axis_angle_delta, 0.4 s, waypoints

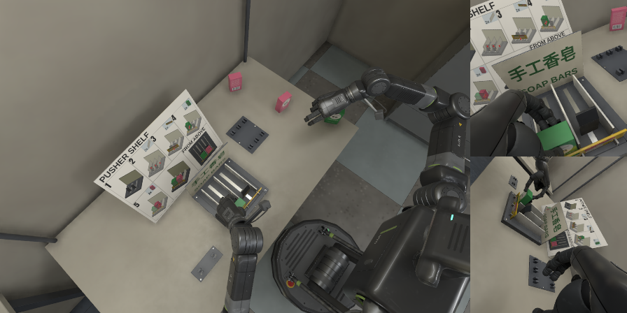R 486 -272 179, 30 8 -95, 36 91 19, 48, tips 15 15 125, 24 78 126, 6 79 125, -10 41 66, -22 39 59. L 509 156 108, -1 -34 -94, -100 -2 2, 30, tips 15 -21 124, 24 -66 125, 6 -66 125, -10 -43 56, -22 -42 51. Base. Camera 405 287 995, 24 -28 -93, -76 -65 0

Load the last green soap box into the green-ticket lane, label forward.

right position: -1.7 -7.6 -1.9; rotation: -0.22 0.40 0.89 26.7; gripper: 5.0; thumb: 0.0 0.0 0.0; index: 0.0 0.1 0.0; middle: 0.0 0.1 0.0; ring: 0.0 0.0 0.0; little: 0.0 0.0 0.0
left position: -2.8 5.0 4.7; rotation: 0.42 -0.52 -0.75 20.2; gripper: 4.0; thumb: 0.0 0.2 0.0; index: 0.0 -0.7 0.0; middle: 0.0 -0.9 0.0; ring: 0.0 0.2 0.8; little: 0.0 0.2 0.6
base: 0.0 0.0 0.0
